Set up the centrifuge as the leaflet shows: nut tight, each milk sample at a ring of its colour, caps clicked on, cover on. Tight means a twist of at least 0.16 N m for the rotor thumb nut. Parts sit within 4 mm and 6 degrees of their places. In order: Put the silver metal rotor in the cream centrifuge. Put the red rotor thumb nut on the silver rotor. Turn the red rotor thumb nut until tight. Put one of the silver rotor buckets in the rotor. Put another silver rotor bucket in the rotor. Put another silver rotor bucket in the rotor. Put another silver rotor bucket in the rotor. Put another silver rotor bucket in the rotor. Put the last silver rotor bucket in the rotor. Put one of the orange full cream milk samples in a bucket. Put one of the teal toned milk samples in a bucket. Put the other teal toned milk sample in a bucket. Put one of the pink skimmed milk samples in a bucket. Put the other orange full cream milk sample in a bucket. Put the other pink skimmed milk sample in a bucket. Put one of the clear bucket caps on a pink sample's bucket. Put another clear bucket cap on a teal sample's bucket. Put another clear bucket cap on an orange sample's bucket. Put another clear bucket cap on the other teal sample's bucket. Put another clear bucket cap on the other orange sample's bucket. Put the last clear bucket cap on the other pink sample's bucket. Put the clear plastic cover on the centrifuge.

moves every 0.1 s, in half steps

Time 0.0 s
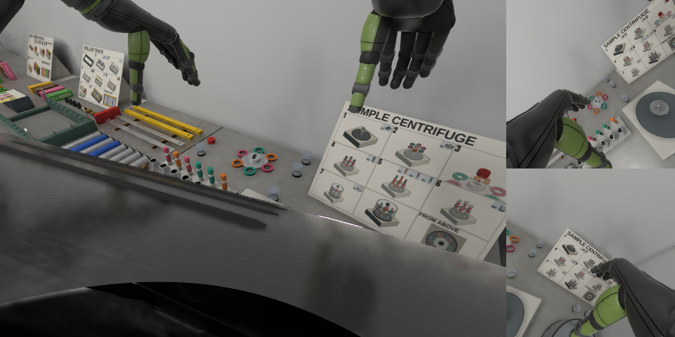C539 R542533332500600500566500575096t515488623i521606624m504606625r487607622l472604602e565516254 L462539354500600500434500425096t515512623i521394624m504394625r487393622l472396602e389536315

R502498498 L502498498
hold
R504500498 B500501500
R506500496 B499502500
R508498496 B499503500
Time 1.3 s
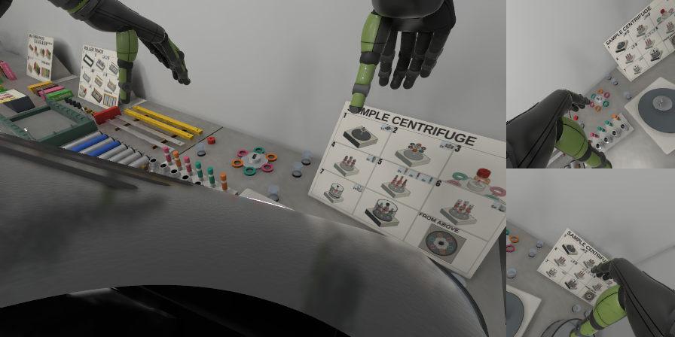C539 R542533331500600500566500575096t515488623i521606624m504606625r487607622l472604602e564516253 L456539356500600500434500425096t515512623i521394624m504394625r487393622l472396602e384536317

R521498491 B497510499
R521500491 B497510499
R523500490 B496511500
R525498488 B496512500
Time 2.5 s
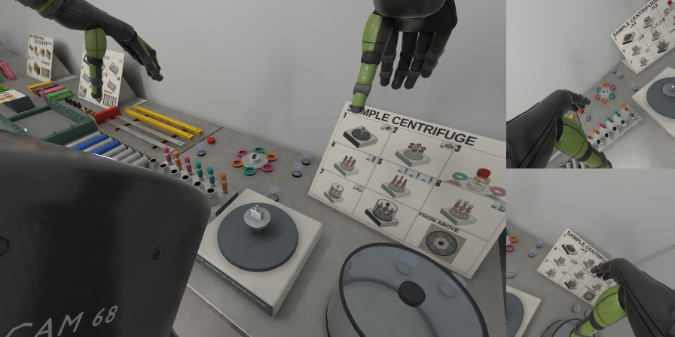C539 R543534332500600500567500575096t515488623i521606624m504606625r487607622l472604602e559519252 L441539363500600500433500425096t515512623i521394624m504394625r487393622l472396602e368536324

R531498486 B494516500
R533498484 B494516500
R533498486 B494516500
R533500486 B494516500
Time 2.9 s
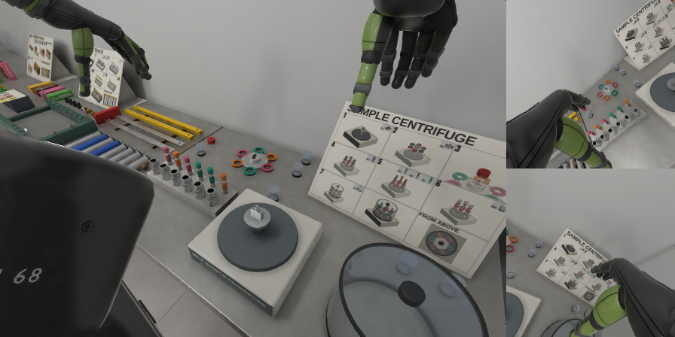C539 R543533332500600500567500575096t515488623i521606624m504606625r487607622l472604602e555521251 L434539366500600500433500426096t515512623i521394624m504394625r487393622l472396602e362536327

R535500484 B494517500
R533498484 B495517499
R533498486 B495517499
R533500486 B494516500
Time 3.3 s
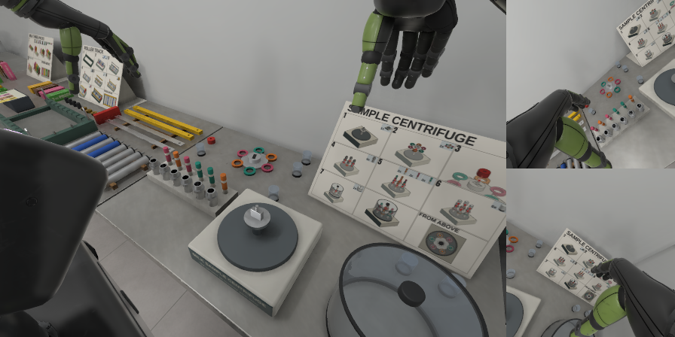C539 R543533332500600500567500574096t515488623i521606624m504606625r487607622l472604602e552522251 L428539369500600500433500426096t515512623i521394624m504394625r487393622l472396602e355536330

R535500484 B494516500
R533498482 B494517500
R533498484 B494517500
R531498488 B494516500
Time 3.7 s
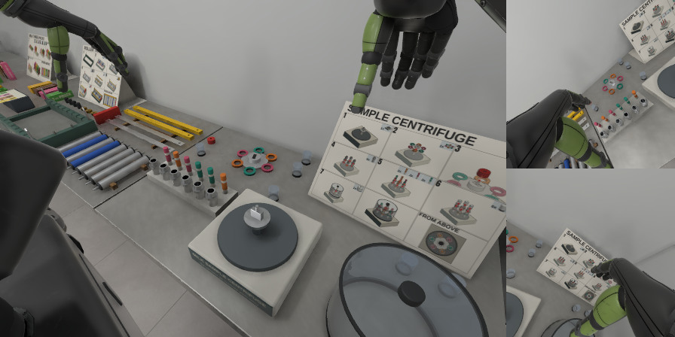C539 R543534331500600500567500574096t515488623i521606624m504606625r487607622l472604602e548524250 L421539371500600500433500426096t515512623i521394624m504394625r487393622l472396602e348536333

R533498486 B494516500
R535500484 B494516499
R531500484 B495516499
R531498486 B495515500
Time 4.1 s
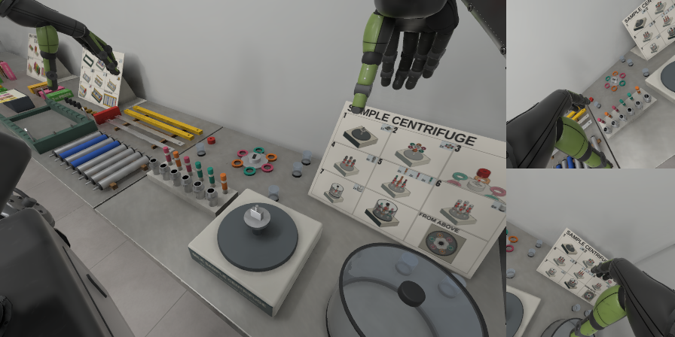C539 R543533331500600500567500574096t515488623i521606624m504606625r487607622l472604602e544526250 L413539374500600500433500426096t515512623i521394624m504394625r487393622l472396602e341536336

R531498488 B495515500
R529500486 B495514500
R529498486 B495514500
R527498486 B495514500
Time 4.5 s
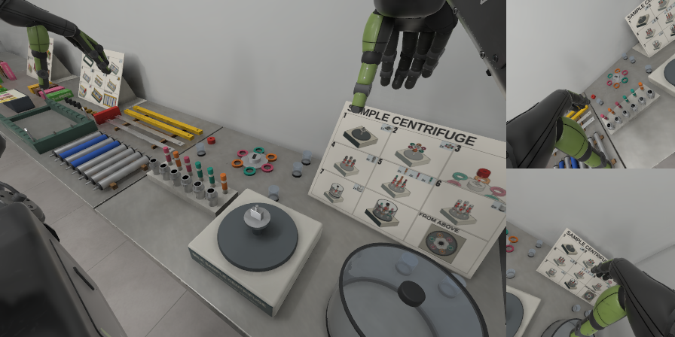C539 R543533332500600500567500574096t515488623i521606624m504606625r487607622l472604602e539527250 L407539377500600500433500426096t515512623i521394624m504394625r487393622l472396602e335536338

R527498486 B495513500
R525500488 B496512500
R525500488 B496512500
R525500488 B496512499
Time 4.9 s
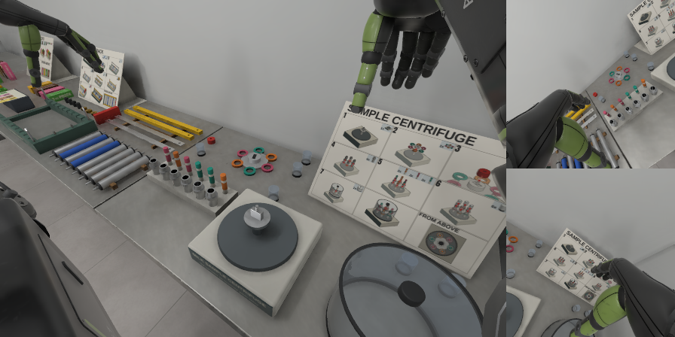C539 R543534331500600500567500574096t515488623i521606624m504606625r487607622l472604602e535528251 L402539379500600500433500426096t515512623i521394624m504394625r487393622l472396602e330536341

R521500489 B496511499
R519498489 B496510500
R519498491 B497509500
R519500491 B497508500
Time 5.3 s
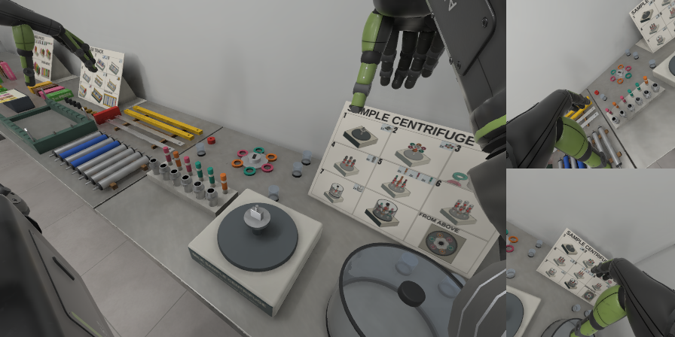C539 R543533331500600500567500574096t515488623i521606624m504606625r487607622l472604602e532529251 L398539381500600500433500426096t515512623i521394624m504394625r487393622l472396602e326536343

R518500493 B497508500
R516500493 B497507500
R513498491 B498506500
R512498493 B498506500
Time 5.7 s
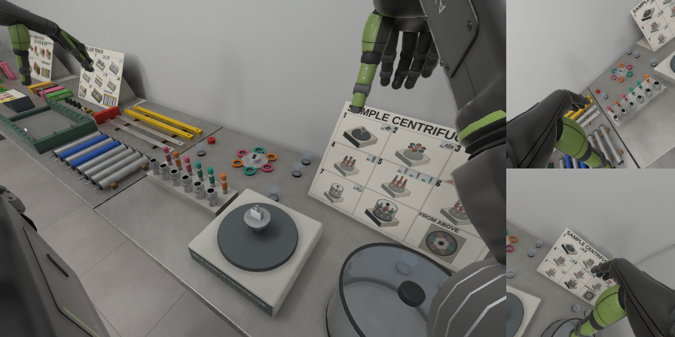C539 R543533331500600500567500574096t515488623i521606624m504606625r487607622l472604602e530530251 L395539382500600500433500426096t515512623i521394624m504394625r487393622l472396602e323536344

R512500493 B499505500
R508500496 B499504500
R508498496 B499503500
hold
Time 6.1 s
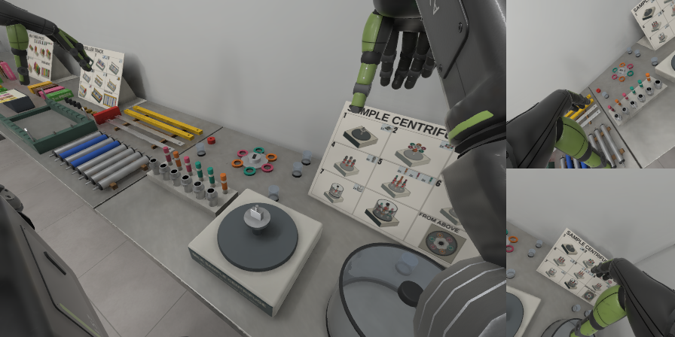C539 R543534332500600500567500574096t515488623i521606624m504606625r487607622l472604602e528530252 L394539383500600500433500426096t515512623i521394624m504394625r487393622l472396602e321536345

R504498496 B499501500
hold
hold
hold
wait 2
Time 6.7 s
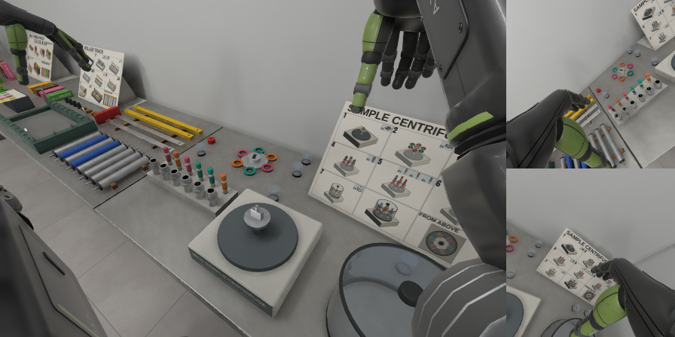C539 R543533331500600500567500574096t515488623i521606624m504606625r487607622l472604602e528530252 L394539383500600500433500426096t515512623i521394624m504394625r487393622l472396602e321536345

Li501500500r500508501l500501501
Li502500500m501500500r500538496l502520507
Lm502500500r502563471l505552498
Li502500500r502554450l507563471
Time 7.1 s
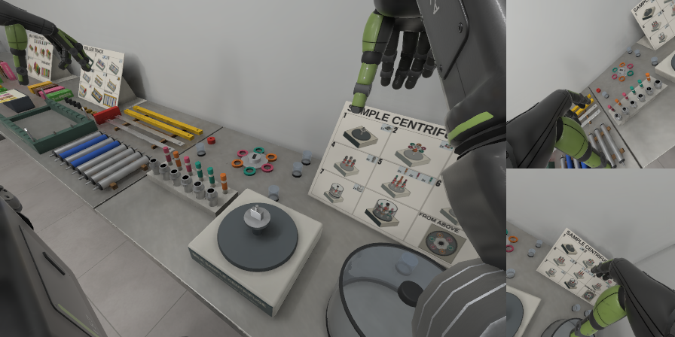C539 R543533331500600500567500574096t515488623i521606624m504606625r487607622l472604602e528530252 L394539383500600500433500426096t515512623i523395624m505394625r488446607l475434607e321536345

Lr502527451l505542452
Lr501505472
Ll500500482
hold
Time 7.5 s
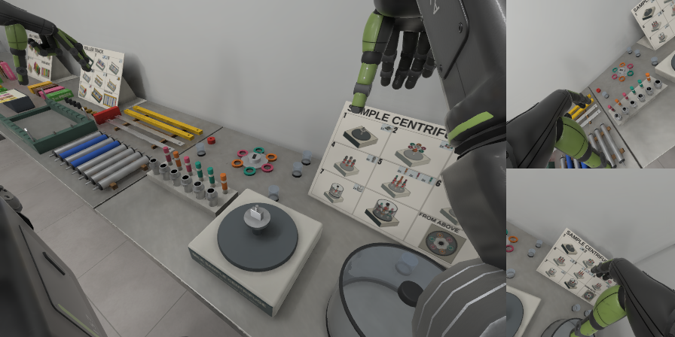C539 R543533331500600500567500574096t515488623i521606624m504606625r487607622l472604602e528530252 L394539383500600500433500426096t515512623i524395624m506394625r490460567l478462561e321536345

Lr500500499l501500498
L498500504500498498500
L495500514498496494500
L490502525495494490500
L484506537495492486500
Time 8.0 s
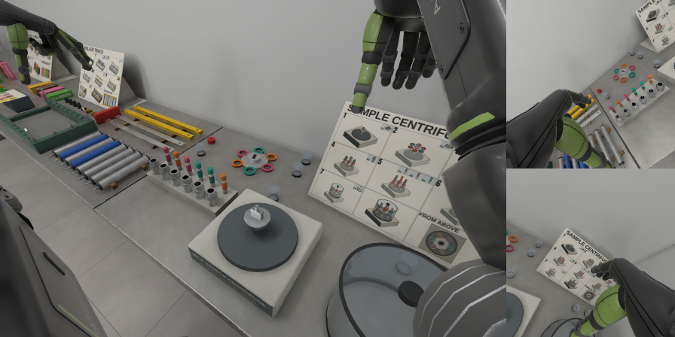C539 R543533331500600500567500574096t515488623i521606624m504606625r487607622l472604602e528530252 L393539386504600498435501424096t515512623i524395624m506394625r490460566l479461560e320539346

L481512547493490482500
L480518557491486481500
L480526567489484479500
L483536575487484479500
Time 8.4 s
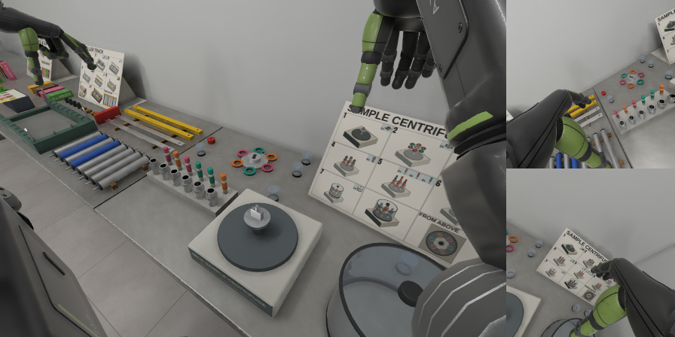C539 R543533331500600500567500574096t515488623i521606624m504606625r487607622l472604602e528530252 L389543396517598493442505419096t515512623i524395624m506394625r490460566l479461560e318549353

L487546581483484479500
L495558586481482477500
L508570590481482479500e522578557
L524582589479484483500e534578562
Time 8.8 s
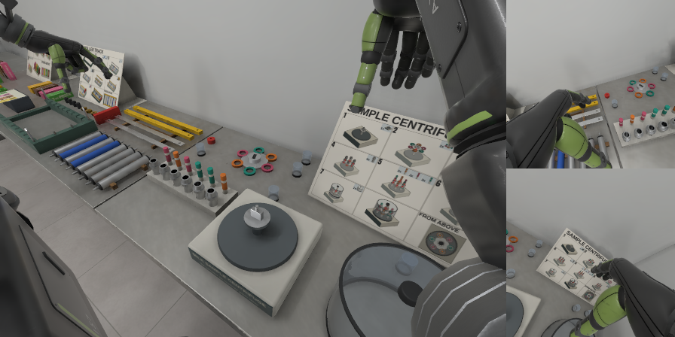C539 R542533331500600500567500574096t515488623i521606624m504606625r487607622l472604602e528530252 L388556416537591482454501411096t515512623i524395624m506394625r490460566l479461560e321564363

L542590588477486485500
L559598582475488490500e558572562
L579602573478490495500e572570566
L600602564480492499500
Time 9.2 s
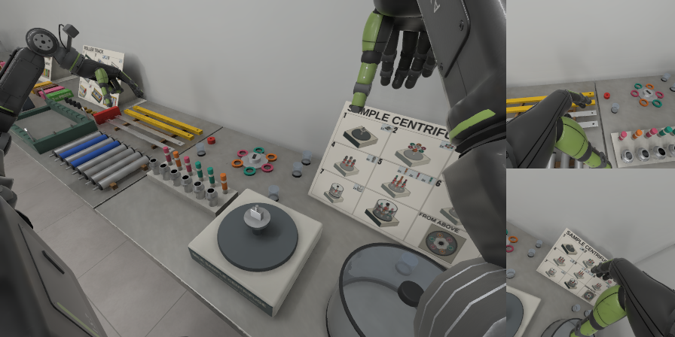C539 R543533331500600500567500574096t515488623i521606624m504606625r487607622l472604602e528530251 L400577434546583470462488408096t515512623i524395624m506394625r490460566l479461560e333579377

L615598551482496503500e592548556
L631592536485498509500
L640582523491500513500e607526545
L647572509497502516500
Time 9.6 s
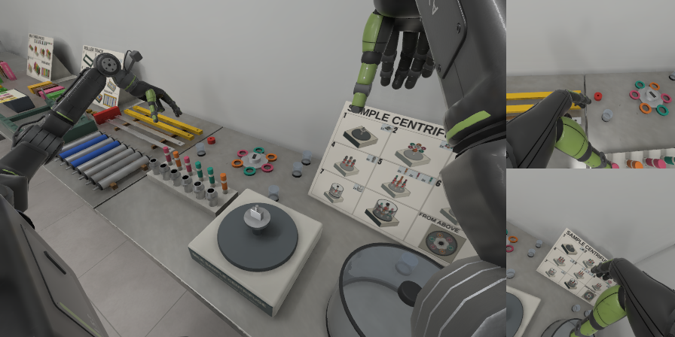C539 R543534332500600500567500574096t515488623i521606624m504606625r487607622l472604602e528530252 L427597443542581460464475410096t515512623i524395624m506394625r490460566l479461560e355588388

L646560497501502520500e614504529
L643546487505504522500
L637532481511506521500e613486513
L631522476517506521500
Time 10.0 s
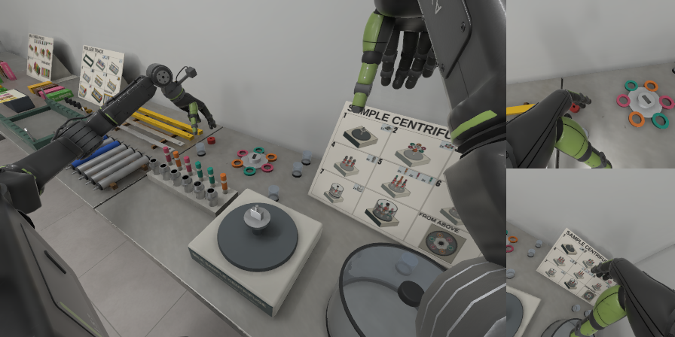C539 R543534331500600500567500574096t515488623i521606624m504606625r487607622l472604602e528530251 L457609442527588461465471411096t515512623i524395624m506394625r490460566l479461560e380587393

L619508474521504521500e602474498
L609498473523504519500
L597490474525504518500e587468484
L584486473527506516500
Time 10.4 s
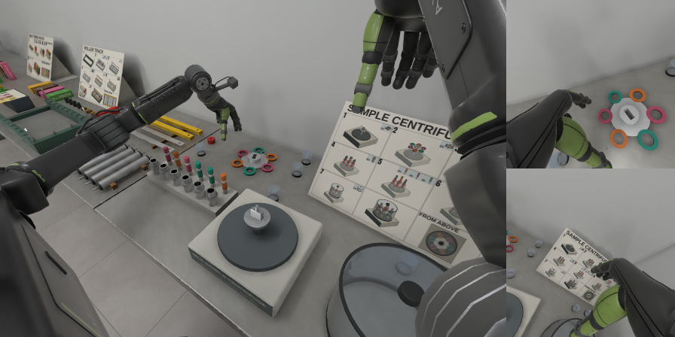C539 R543533331500600500567500574096t515488623i521606624m504606625r487607622l472604602e528530251 L478610438514595473465479409096t515512623i524395624m506394625r490460566l479461560e401581391

L573478475525504514500
L561478478523504511500e559472480
L549478481523502509500
L537480486518502507500
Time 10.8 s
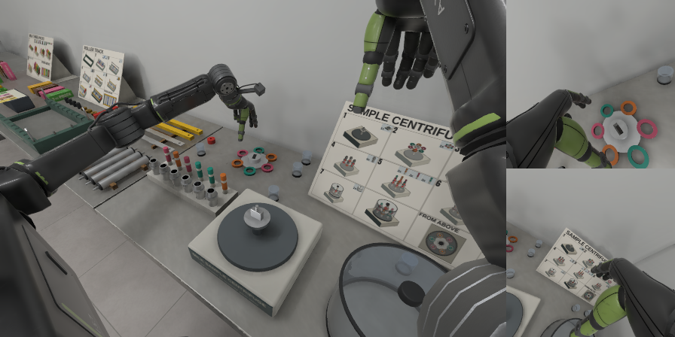C539 R543533331500600500567500574096t515488623i521606624m504606625r487607622l472604602e528530251 L494606434503600492464494407096t515512623i524395624m506394625r490460566l479461560e414576387

L529482488514502505500
L518486493510502503500
L508492494
L500496498502500500500
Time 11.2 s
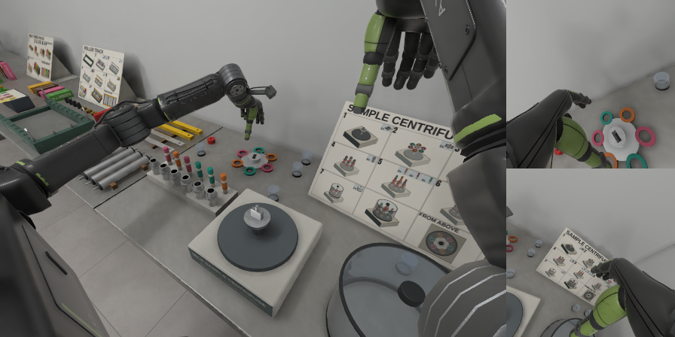C539 R543534331500600500567500574096t515488623i521606624m504606625r487607622l472604602e528530251 L499604432500600500463500407096t515512623i524395624m506394625r490460566l479461560e418574385

hold
hold
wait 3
L496498496
L496496496
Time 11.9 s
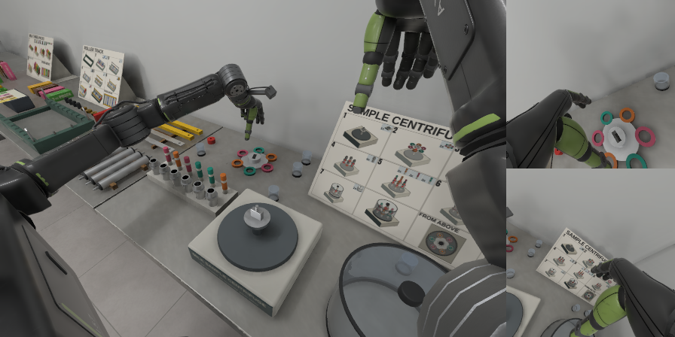C539 R543534331500600500567500574096t515488623i521606624m504606625r487607622l472604602e528530251 L499604432500600500463500407096t515512623i524395624m506394625r490460566l479461560e418574385

L496496498
hold
hold
L498508498t500498501i500503501m500502500
L498522498t500488501i500515501m500512500
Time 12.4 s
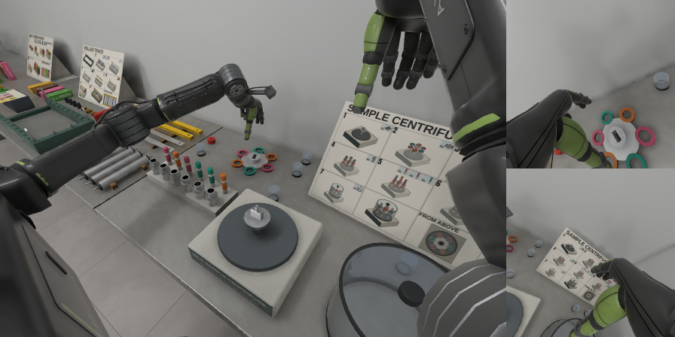C539 R543534331500600500567500574096t515488623i521606624m504606625r487607622l472604602e528530251 L498603432500600500463500407096t515512623i524395624m506394625r490460566l479461560e418574385

L498536498t500489501e496514504
L498546498t500487501i500511500m500512500
L498556498t500497500i500498500m500501500
L498564498t500490501i500503500m500505500r500500498l500499499
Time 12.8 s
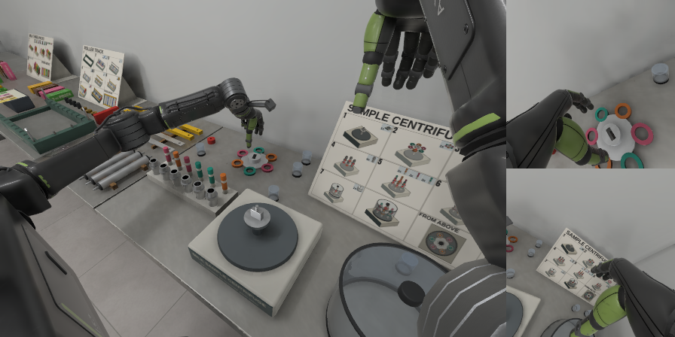C539 R543534331500600500567500574096t515488623i521606624m504606625r487607622l472604602e528530251 L498614432500600500463500407075t515498625i524409626m506407625r490460566l479461560e416579386

L500558498t500496500m500505500r500500499
L500550498i500503500m500505500
L498534496r500500501
L496522498t500486499i499507500m500507499r500500499l500500499
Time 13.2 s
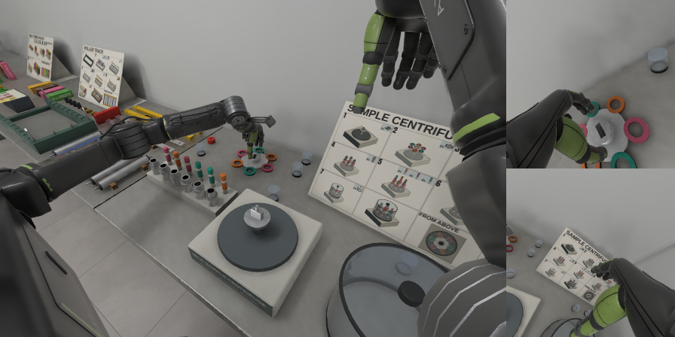C539 R543534331500600500567500574096t515488623i521606624m504606625r487607622l472604602e528530251 L499625432500600500463500407068t515494625i524411626m506412625r490460565l479460559e416585386

Lt500499500i500502500m500502500r500500501l500500501
L498502498t500492500i500504500m500506500r500500499l500500499
Lt500507500i500498500m500498501r500500501l500500501
L498498498
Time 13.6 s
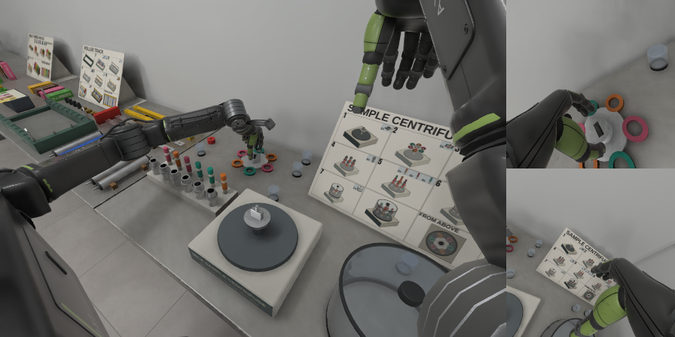C539 R543534331500600500567500574096t515488623i521606624m504606625r487607622l472604602e528530251 L499627431500600500463500407056t515487625i524415626m506417625r490460565l478460559e416585386

L498498500
L498506500
L500514498
L498520498
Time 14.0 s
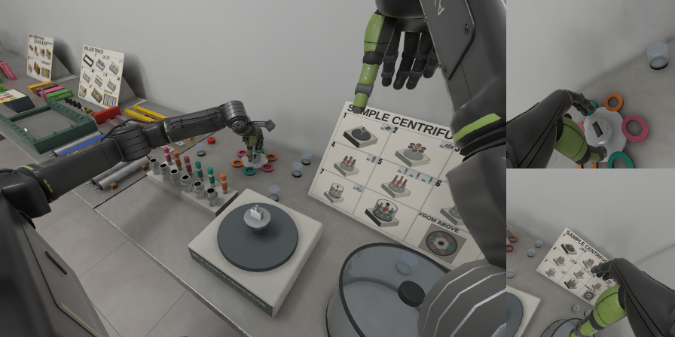C539 R543534331500600500567500574096t515488623i521606624m504606625r487607622l472604602e528530251 L499629432500600500463500407064t515493625i523414626m506414626r490460566l478461560e416586386

L498522498
L498518500
L498512498
L498504498
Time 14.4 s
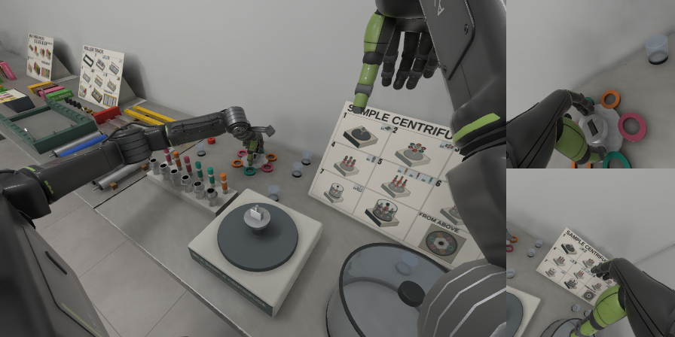C539 R543534331500600500567500574096t515488623i521606624m504606625r487607622l472604602e528530251 L499633432500600500463500407064t515493625i523414626m506414626r490460566l478461560e416588385

hold
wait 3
Lt500495500i500504500m500505500
hold
Lm500505500
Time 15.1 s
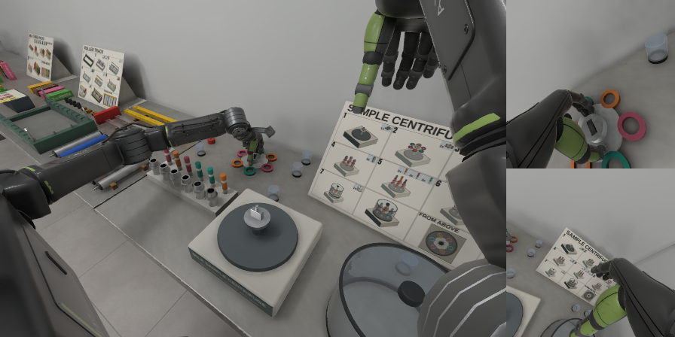C539 R543534331500600500567500574096t515488623i521606624m504606625r487607622l472604602e528530251 L499633432500600500463500407058t515490625i523417626m506417626r490460566l478461560e416589385

Lt500496500i500504500m500506500
Lt500496500i500504500m501506500
Lt500496500i500505500m501506500
Lt500496500i500505500m500506500
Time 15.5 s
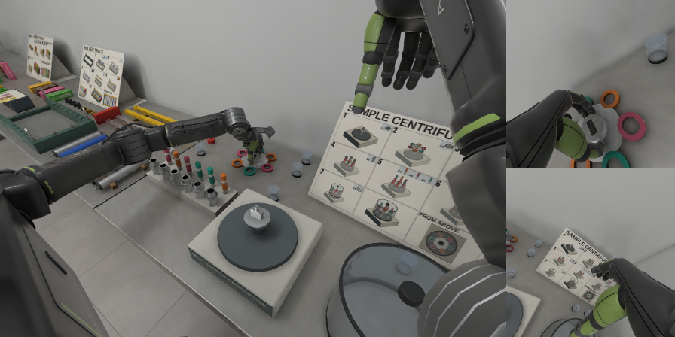C539 R543534331500600500567500574096t515488623i521606624m504606625r487607622l472604602e528530251 L499633432500600500463500407048t515485625i523421626m507423626r490460566l478461560e416589385

Lt500496500i500506500m500501500
Lt500496500i500506500m500500499
Lt500501500i500506500
Lt500493499i500504499m500506498
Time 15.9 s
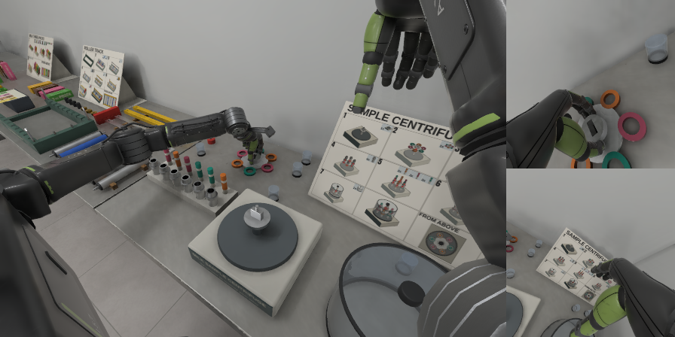C539 R543534331500600500567500574096t515488623i521606624m504606625r487607622l472604602e528530251 L499633432500600500463500407044t515484625i524426626m507424625r490460566l478461560e416589385

Lt501480496i499510498m499512497r500500497l501500498
Lt502468491i499514496m499516495
L498498498t503466490i498516496m499516495r500500497l501500497
Lt503466490i498517496m500517495r500500497
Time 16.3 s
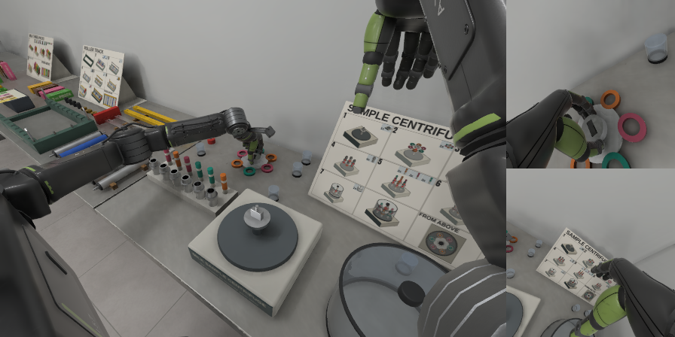C539 R543534331500600500567500574096t515488623i521606624m504606625r487607622l472604602e528530251 L499633432500600500463500407040t515482624i524428625m506427625r490460564l479460558e416589385

Lr500500497l501500498
Lr500500497l501500498
Lr500500497l500500498
hold
L498496498r500499497l500500498
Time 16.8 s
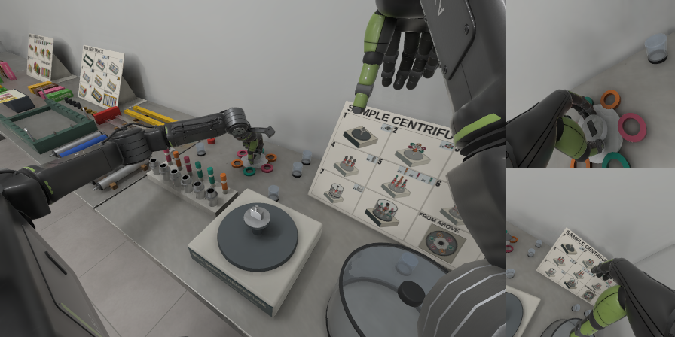C539 R543534331500600500567500574096t515488623i521606624m504606625r487607622l472604602e528530251 L499633432500600500463500407040t515482624i524428626m506427625r490460560l479460554e416589385

L498484500
L498470500m499518494l500499498
L500450500e504470502
L500432496r500499499l500499499
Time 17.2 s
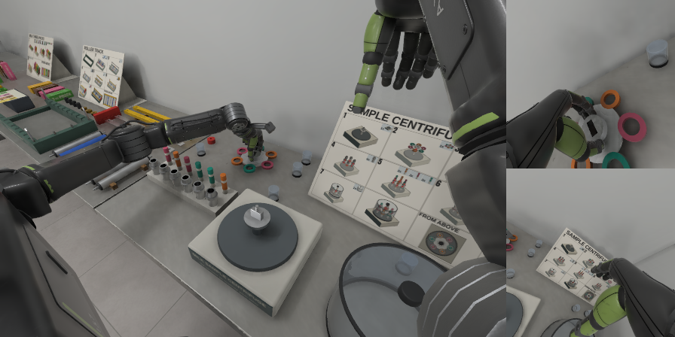C539 R543534331500600500567500574096t515488623i521606624m504606625r487607622l472604602e528530251 L499628432500600500463500407040t515482624i524428626m506427625r490459557l478460552e416586386

L497414492500504500500
L497406486500508500500
L498400476500514500500r499499499l500499499
L498400464500518500500
